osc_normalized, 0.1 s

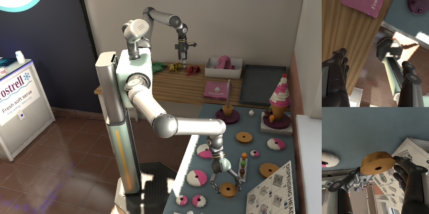R 469 -594 854, 16 -59 -79, 98 4 17, 74, tips 0 -39 144, 23 49 147, 0 52 147, -23 53 147. L 347 319 1108, 0 0 -100, 0 -100 0, 126, tips 0 76 145, 23 -74 147, 0 -74 147, -23 -74 147. Base. Camera 255 -1429 1902, -5 83 -55, 100 0 -10

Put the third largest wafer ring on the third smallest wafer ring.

[0.025, 0.129, 0.047, -0.017, -0.003, 0.083, 0.07, 0.000, 0.000, 0.000, 0.000, 0.000, 0.000, 0.000, 0.000, 0.000, 0.000, 0.000, 0.000, 0.000, 0.000, 0.000, 0.000, 0.000, 0.000, -1.00, 0.000, 0.000, 0.000, 0.000, 0.000, 0.000, 0.000, 0.000, 0.000, 0.000, 0.000, 0.000, 0.000, 0.000, 0.000]
